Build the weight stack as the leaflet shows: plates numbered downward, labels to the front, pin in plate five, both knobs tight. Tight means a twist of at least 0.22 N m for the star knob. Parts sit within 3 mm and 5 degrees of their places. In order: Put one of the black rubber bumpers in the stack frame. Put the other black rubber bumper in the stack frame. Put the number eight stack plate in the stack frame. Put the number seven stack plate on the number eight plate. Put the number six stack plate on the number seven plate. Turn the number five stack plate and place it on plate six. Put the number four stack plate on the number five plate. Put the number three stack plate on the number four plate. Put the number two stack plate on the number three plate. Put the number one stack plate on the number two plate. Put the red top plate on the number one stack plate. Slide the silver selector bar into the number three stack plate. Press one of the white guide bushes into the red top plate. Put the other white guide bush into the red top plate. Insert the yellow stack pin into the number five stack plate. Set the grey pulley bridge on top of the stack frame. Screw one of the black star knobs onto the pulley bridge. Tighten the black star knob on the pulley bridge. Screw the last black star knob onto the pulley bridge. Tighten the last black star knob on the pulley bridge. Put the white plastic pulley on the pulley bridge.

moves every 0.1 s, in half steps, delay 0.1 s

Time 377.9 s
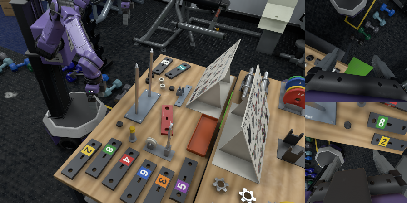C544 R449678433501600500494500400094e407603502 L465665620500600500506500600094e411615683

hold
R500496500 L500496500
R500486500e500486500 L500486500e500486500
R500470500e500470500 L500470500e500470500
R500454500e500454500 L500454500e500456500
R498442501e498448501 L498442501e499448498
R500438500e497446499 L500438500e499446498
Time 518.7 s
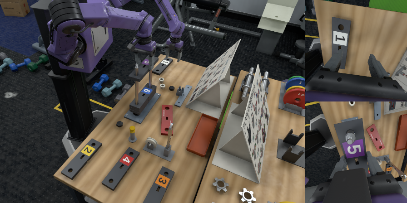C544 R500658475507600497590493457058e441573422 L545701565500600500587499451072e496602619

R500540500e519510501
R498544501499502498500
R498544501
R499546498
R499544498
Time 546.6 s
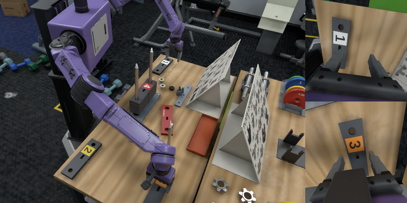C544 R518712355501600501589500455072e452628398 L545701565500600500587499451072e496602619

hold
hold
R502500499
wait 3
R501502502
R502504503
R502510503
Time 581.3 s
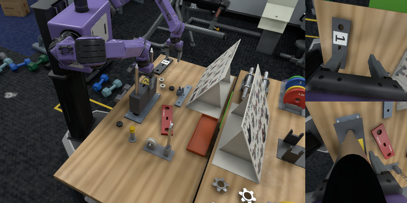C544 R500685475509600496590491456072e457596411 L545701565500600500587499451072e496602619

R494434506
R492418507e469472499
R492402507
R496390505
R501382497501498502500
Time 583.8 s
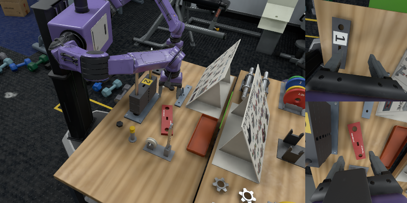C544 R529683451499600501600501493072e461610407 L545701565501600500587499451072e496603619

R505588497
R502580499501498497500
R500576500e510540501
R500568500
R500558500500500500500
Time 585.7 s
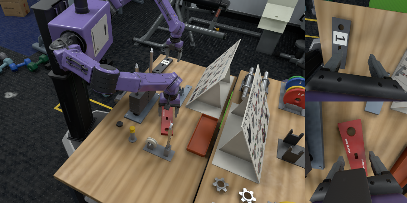C544 R531712450500600501600500497072e466624409 L545701565500600500587499451072e496603619

L488506502
L477512504500500500497
L467516507
L457520509
L449524508
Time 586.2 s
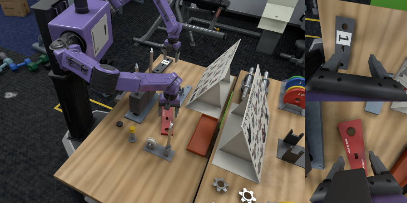C544 R531712450500600501600500497072e466624409 L539704566501600500587499451074e494603621

L449526508
L454526508
L463526507
L471524505
L483520503
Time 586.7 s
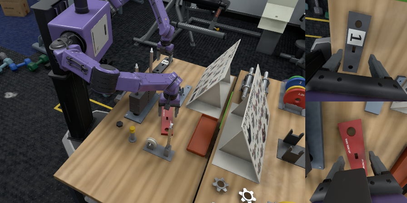C544 R531712450500600501600500497072e466624409 L530709568501600500587499451074e492603623

L492516502
hold
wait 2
L500500500
L502504499
L503508501
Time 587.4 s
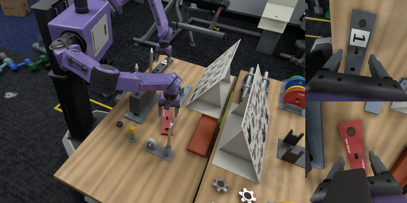C544 R531712450500600501600500497072e466623409 L529712568500600500587499451074e493604623

L503512501501500502500
L501516502
L500518500
L500520500
L500520500
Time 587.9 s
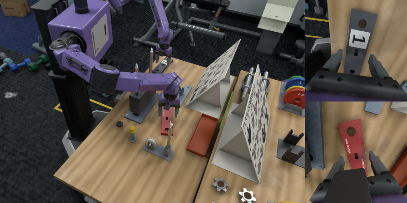C544 R531712450500600501600500497072e466623409 L529715568500600500587500451074e495606622

L500518500
L500516500
L500512500e505510501
L500508500
L501504502
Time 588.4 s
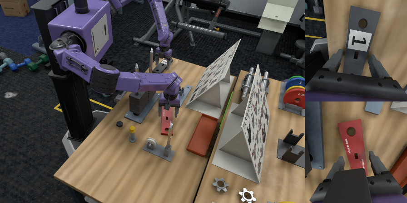C544 R531712450500600501600500497072e466623409 L529719568499600500587501451074e496607621

hold
hold
hold
L499500498500500500460
L500500500500500500460
L500500500500500500460
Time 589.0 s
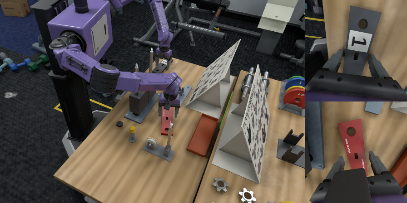C544 R531712450500600501600500497072e466623409 L529719569500600500587501451058e496608621

L500500500500500500490
L500500500500500500490
L500500500500500500490
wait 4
L502494499
L502488499
L502476499
L501460497
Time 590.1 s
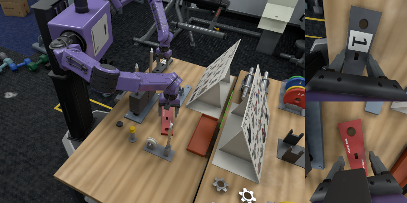C544 R531712450500600501600500497072e466623409 L529719569499600500587501451058e496607621

L499442494
L498424488
L496414477501498497500e481466506
Re498506497 L497406467
L499400454499496498500
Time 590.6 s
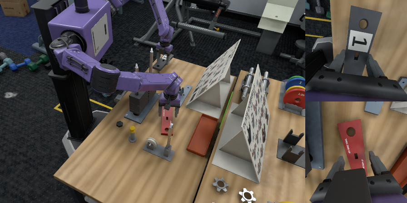C544 R531712450500600501600500497072e466623409 L529708567499600500588501452058e493602623

R497500499 L499394445500496500500
L498390439500496500500
L497390437502496499500e486452464
L496392436501496497500
L493392435
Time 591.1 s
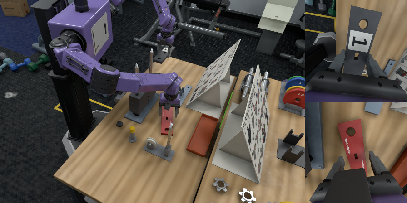C544 R531712450500600501600500497072e466624409 L529686556499600500589501455058e490592618

L492394433499498498500
L491394432
L490396430
L489396428
L488398426e489466449
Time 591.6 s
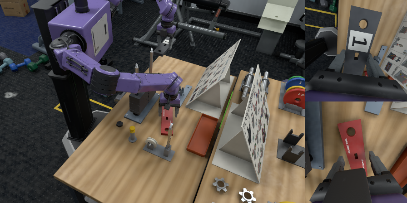C544 R531712450500600501600500497072e466624409 L527665541500600500590501456058e487581609

L488400426
L490400425
L488402426
L481412423
L472426419
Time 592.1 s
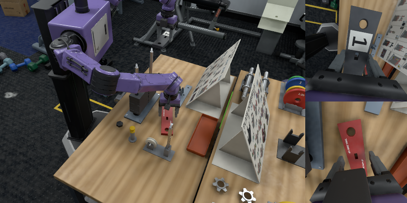C544 R531712450500600501600500497072e466624409 L525644525500600500590501456058e484574597

L461446412
L451462406
L443478404e492490426
L440484403
L443488408
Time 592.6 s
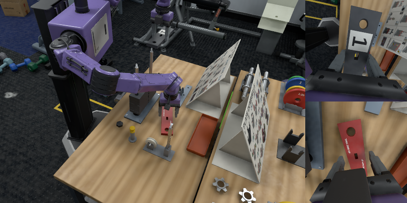C544 R531712450500600501600500497072e466624409 L516634503500600500590500456058e481569577

L447490415
L457492428
L464494437
L472494447
L475496452
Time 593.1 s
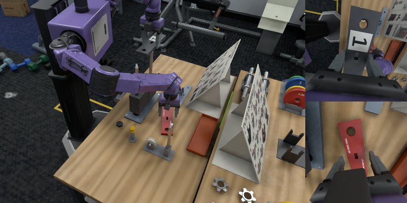C544 R531712450500600501600500497072e466624409 L506633487500600500590500456058e479569566

L476496454
L475496457
L477496460
L480494465
L485494474
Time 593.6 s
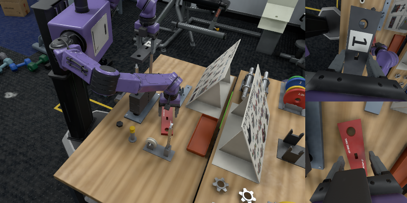C544 R531712450500600501600500497072e466624409 L501634475500600500590500456058e476572555

L488492484
L493492492
hold
hold
hold
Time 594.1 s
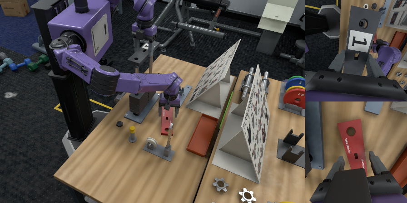C544 R531712450500600501600500497072e466624409 L499635472500600500590500456058e476573552

hold
hold
L498490504
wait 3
L498494504
L498496504
L498498504
L498500504502498499500
L498504504
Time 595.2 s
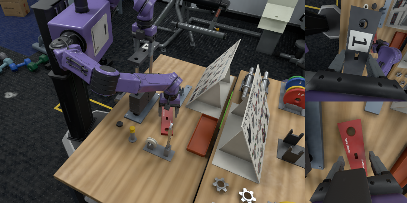C544 R531712450500600501600500497072e466624409 L499635472500600500590500456058e476572553

L498508501
L498510501
L497512502
L498512504
L498512504
